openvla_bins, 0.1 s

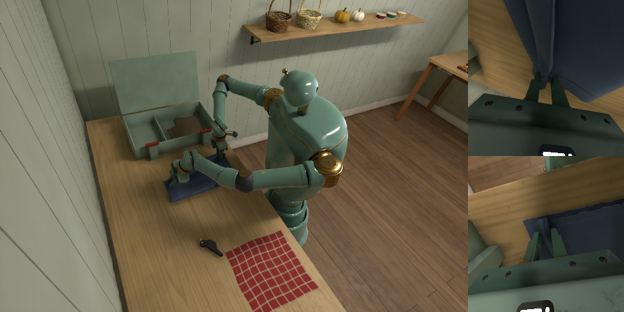R -79 -9 1526, -2 68 73, 45 66 -60, 21. L -308 127 1356, -57 55 61, 36 83 -42, 21. Base. Camera 1103, 10 -71 -70

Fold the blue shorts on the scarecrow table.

126 125 129 128 128 128 69 126 126 130 132 128 131 68 128 128 128
